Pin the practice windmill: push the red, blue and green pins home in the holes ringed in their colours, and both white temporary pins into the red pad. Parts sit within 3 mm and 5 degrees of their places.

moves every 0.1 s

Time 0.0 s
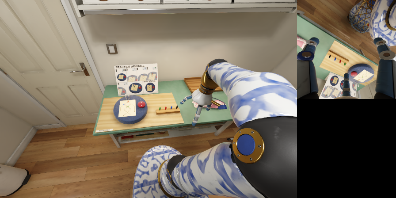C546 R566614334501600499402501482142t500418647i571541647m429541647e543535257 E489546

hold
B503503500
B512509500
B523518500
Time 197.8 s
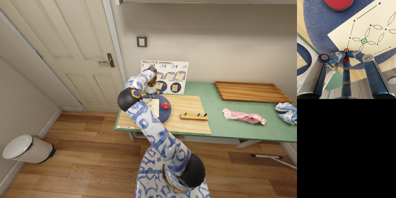C550 R508664388501600500408501460008t500489646i510505646m488506646e486580312 E500550

hold
R500501500
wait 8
R500500500
Ri495496498m506497498
hold
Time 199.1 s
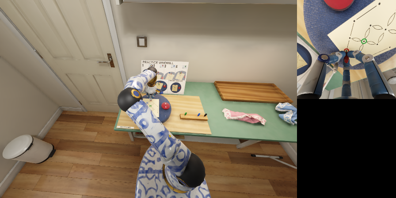C550 R508664387501600500408501460008t500489646i510506646m488507646e486580312 E500550

hold
hold
hold
hold
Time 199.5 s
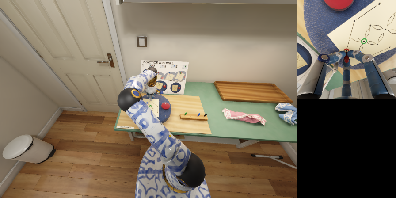C550 R508664387501600500408501460008t500489646i510505647m489507646e486580312 E500550

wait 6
R500500500
Ri493497497
hold
hold
hold
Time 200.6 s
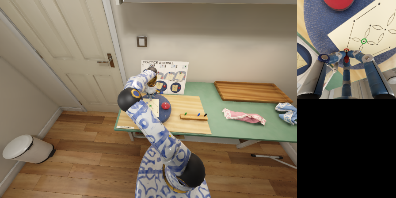C550 R508664387501600500408501460008t500489646i510506647m489507646e486580312 E500550

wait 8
R500499500
hold
hold
Rm506495497
hold
hold
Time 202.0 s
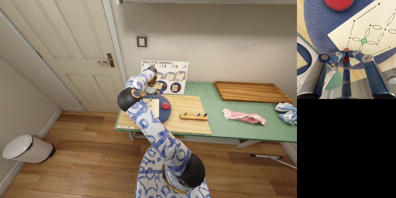C550 R508664387501600500408501460008t500489646i510506647m489507646e486580312 E500550

hold
hold
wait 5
R500499499
hold
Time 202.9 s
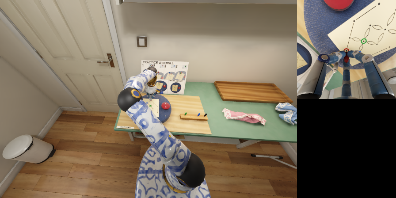C550 R508664387501600500408501460008t500488646i510506647m488506646e486580312 E500550

R501499500
hold
hold
hold
hold
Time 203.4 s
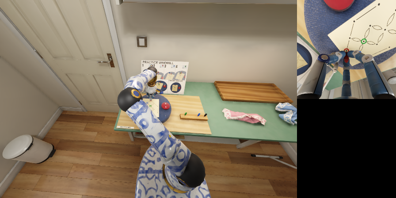C550 R508663387501600500408501460008t500488646i510506647m488506646e486579312 E500550

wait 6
R500499500
R500498500
Rt499505498i494496496m507497496
hold
hold
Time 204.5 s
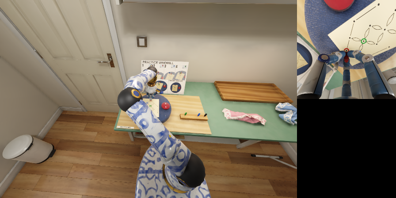C550 R508663387501600500408501460008t500488646i510505647m489507646e486579312 E500550

hold
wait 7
Rm506495497
hold
hold
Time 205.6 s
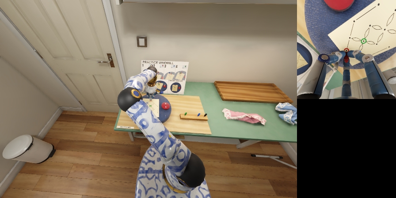C550 R508663387501600500408501460008t500488646i510505647m489507646e486579312 E500550

hold
R500499500
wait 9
R500498500
hold
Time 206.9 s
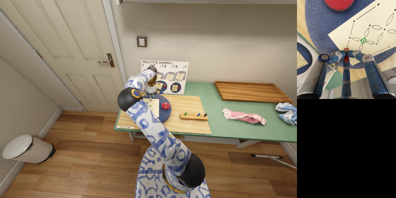C550 R508663387501600500408501460008t500488647i510505647m489506646e486579312 E500550

hold
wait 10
R500498500
R500497499
R501495499
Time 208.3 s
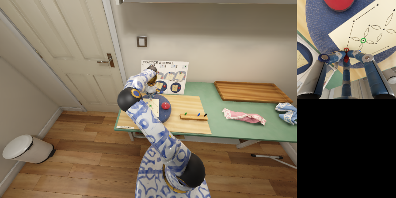C550 R508662387501600500408501460008t500488647i510505647m489506646e486579311 E500550

R501494500
R500494501
R500494500
R501493499
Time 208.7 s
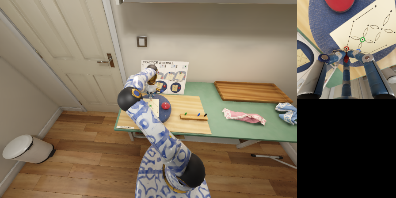C550 R508659387501600500408501460008t500488647i510505647m489506646e486578311 E500550

R501493499
R500494500
R500494500t500506497i494497497
R500494500
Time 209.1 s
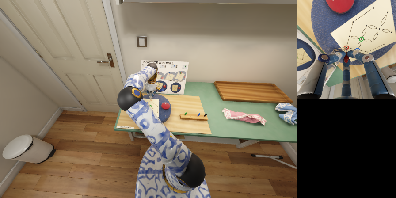C550 R508657387501600500408501460008t500488646i510505647m489506646e487577310 E500550

R500495500
R500497500
R500498500
R500498501
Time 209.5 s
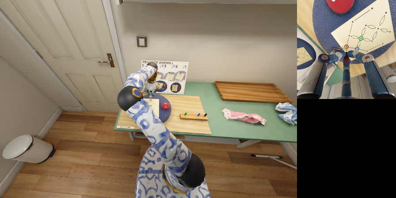C550 R508655387501600500408501460008t500489646i510505647m489506646e487576310 E500550

hold
hold
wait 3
R500501499
R499502499
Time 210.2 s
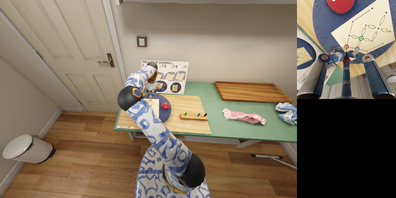C550 R508656387501600500408501460008t500489646i510505647m489506646e487576310 E500550

R499503500
R500505500
R501505500
R500505500
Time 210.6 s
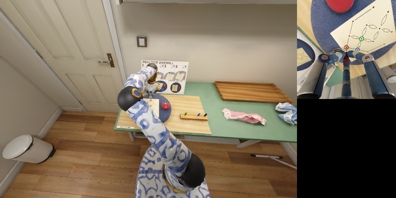C550 R508658387501600500408501460008t500489646i510505647m489506646e487577310 E500550

R500504500
R500503500
R500502500
R500502500
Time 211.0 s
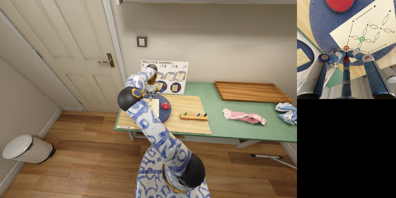C550 R508659387501600500408501460008t500489646i510505647m489506646e486578311 E500550

R500502500
R500502499
R500502499
R500502500
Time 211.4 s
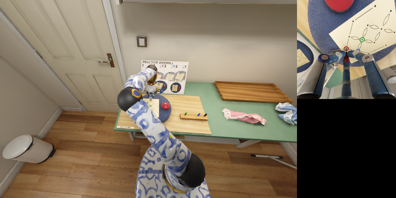C550 R508660387501600500408501460008t500489646i510505647m489506646e486578311 E500550

R500502501
hold
R500502500
R500503500
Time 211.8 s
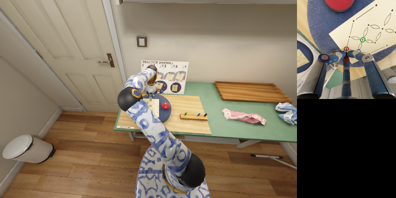C550 R508661387501600500408501460008t500489646i510505647m489506646e486578311 E500550

hold
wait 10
R500501500
R500502500
R500502500
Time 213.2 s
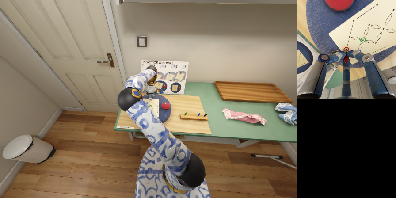C550 R508662388501600500408501460008t500489646i510505647m489506646e486579311 E500550

hold
hold
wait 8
R500501500
R501502500i494497498m507496496
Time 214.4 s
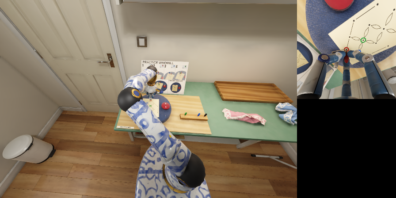C550 R508662388501600500408501460008t500489646i510505647m489506646e486579312 E500550

hold
R500502500
R500502499
hold
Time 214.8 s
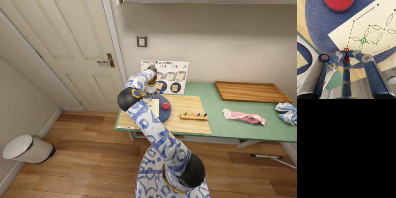C550 R508663387501600500408501460008t500489646i510505647m489507646e486579312 E500550

R500501500
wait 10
R500501500
hold
hold
hold
hold
hold
hold
hold
Ri493497497m506496497
hold
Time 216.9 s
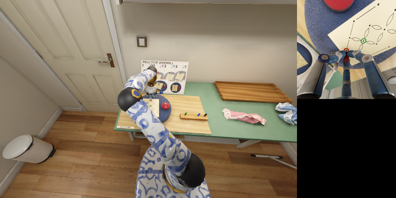C550 R508663387501600500408501460008t500489646i510506647m489507646e486579312 E500550

hold
hold
R500501501
hold
R500501500
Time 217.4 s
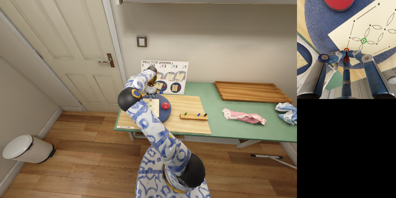C550 R508663388501600500408501460008t500489646i510506647m489507646e486579312 E500550

hold
hold
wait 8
R500501500
R500502500
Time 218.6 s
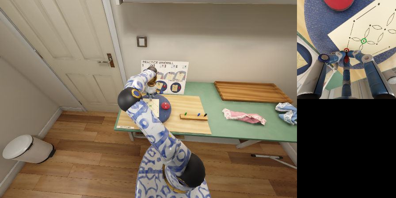C550 R508663387501600500408501460008t500489646i510506647m489507646e486579312 E500550

Rt500505498i493496496
R501502500
R500502500
R500502500
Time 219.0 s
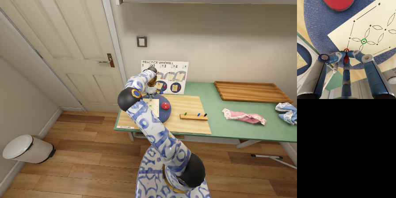C550 R508664387501600500408501460008t500488646i510505647m489506646e486580312 E500550

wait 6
R500501500t500503499i497498499m503498499
Rt500499500i499500500m501500500
Ri501500500m499500500
R500501500t500498500i501501500m498501500
R500500500t500498500i502501500
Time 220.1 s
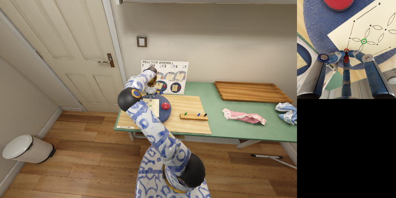C550 R508664387501600500408501460012t500486647i511506647m487507646e486580312 E500550

Rt500497500i502502500m498502500
Rt500495500i506504500m496503500
Rt500495500i505503499m497502500
R500498500
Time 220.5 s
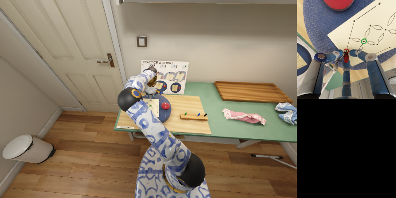C550 R508664387501600500408501460022t500481647i516509647m484510646e486580312 E500550

R500497500
R500494500m499500500
R500490499
R500487499
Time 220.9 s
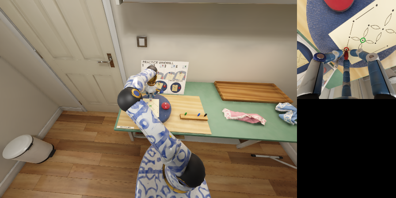C550 R508661387501600500408501460023t500480647i517510646m483510646e486578311 E500550

R500486500
R500485500
R501484500e500497497
R501484500
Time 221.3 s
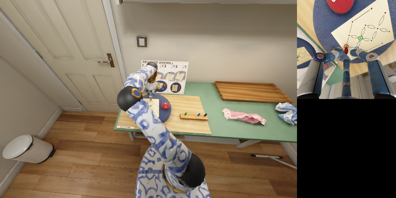C550 R508654387502600500408501460023t500480647i517510646m483510646e487576310 E500550

R500486500
R500488500
R500490500
R500492500
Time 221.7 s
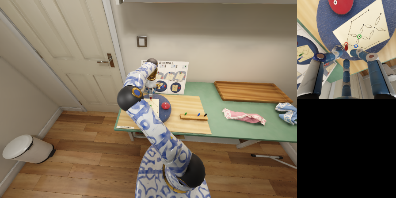C550 R508649387501600500408501460023t500480647i517510646m483510646e487574309 E500550

R500495500
hold
hold
hold
R502499500500501500500
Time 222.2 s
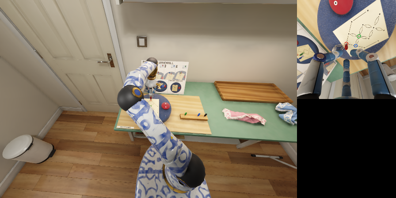C550 R508648387501600500408501460023t500480647i517510646m483510646e488574309 E500550

R505499499
R508500497500502500500
R511500495500503500500
R515499494500505500500
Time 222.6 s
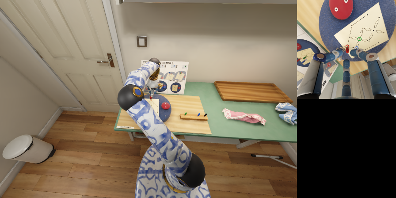C550 R512648386501600500407501464023t500480647i517510646m483510646e488573309 E500550

R518498492500505500500
R520499491500506500500
R523500491500507500500
R527500490500508500500
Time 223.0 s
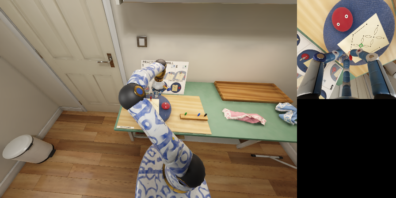C550 R520648383501600500404501472023t500480647i517510646m483510646e490570308 E500550

R529499489500508500500
R530499487500509499500
R531499487499509499500
R533500487499510500500
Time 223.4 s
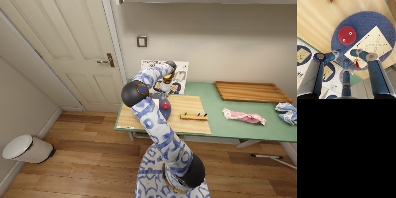C550 R535648377501600500401501487023t500480647i517510646m483510646e493568308 E500550

R535501488500510500500
R534500487500510499500
R534499486500510499500
R535500486500511500500
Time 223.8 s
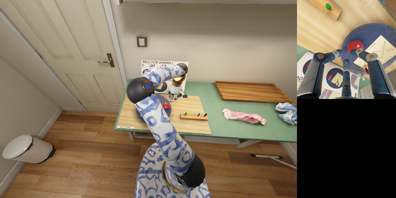C550 R550648371501600500400501502023t500480647i517510646m483510646e497566311 E500550

R536500486500511500500
R536499486499510499500
R536499485499511499500e513502511
R536500486500511500500e514503512
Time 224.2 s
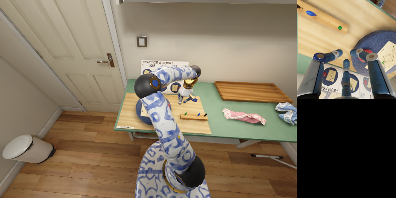C550 R566648365501600499402501519023t500480647i517510646m483510646e503565315 E500550

R535501486500510500500
R535502486500510499500
R533504487500509499500
R530506488500509500500
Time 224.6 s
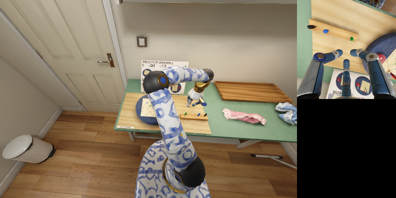C550 R579648360501600499405501531023t500480647i517510646m483510646e511566320 E500550

R529507488500509500500
R526508489500508499500
R524508490500507499500
R522509491500506500500
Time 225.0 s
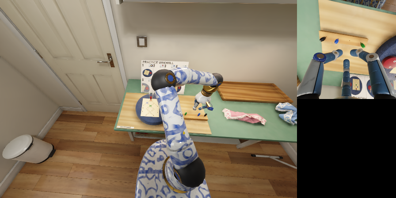C550 R592652354501600499410501543023t500480647i517510646m483510646e518567324 E500550

R520510492500506500500
R517509494500505500500
R513509495500504499500
R509508496500503499500
